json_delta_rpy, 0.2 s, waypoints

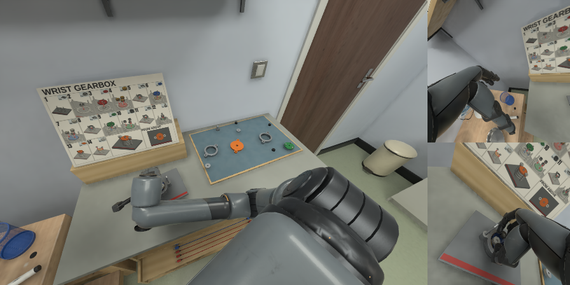R 488 -43 54, 6 -2 -100, 97 -23 6, 12, tips 17 26 108, 26 66 110, 6 44 73, -13 41 65. L 480 218 432, 0 0 -100, -92 -40 0, 96, tips 17 13 122, 29 -106 123, 6 -107 125, -18 -107 121. Base. Head -38 45. Camera 114 -50 602, 55 -44 -71, -62 -78 0

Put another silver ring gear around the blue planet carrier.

{"right": {"position": {"x": 0.5, "y": 0.7, "z": 25.2}, "grip": 0.12, "thumb": {"thumb_x": -0.1, "thumb_y": 0.2, "thumb_z": 0.0}, "index": {"index_x": -0.6, "index_y": 0.1, "index_z": -0.1}, "middle": {"middle_x": 0.0, "middle_y": 0.3, "middle_z": 0.4}, "ring": {"ring_x": -0.1, "ring_y": 0.0, "ring_z": 0.9}}, "left": {"position": {"x": -0.1, "y": 0.0, "z": 0.0}, "rotation": {"roll": 0.0, "pitch": 0.0, "yaw": -0.1}}}
